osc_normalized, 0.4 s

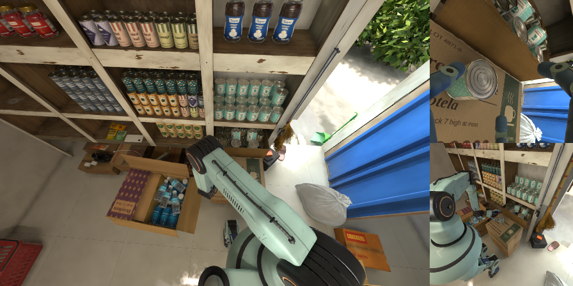R 415 156 194, 77 -43 -47, -21 -87 44, 100, tips 0 -58 146, 50 29 146, -50 29 146. Base. Camera 40 213 1079, 52 2 -85, 4 -100 0

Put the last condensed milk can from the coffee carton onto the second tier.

[0.078, -0.034, -0.204, -0.006, -0.019, 0.008, -0.41, 0.000, 0.000, 0.000, 0.000, 0.000, 0.000, 0.000, 0.000, 0.000, 0.000, 0.000, 0.000]
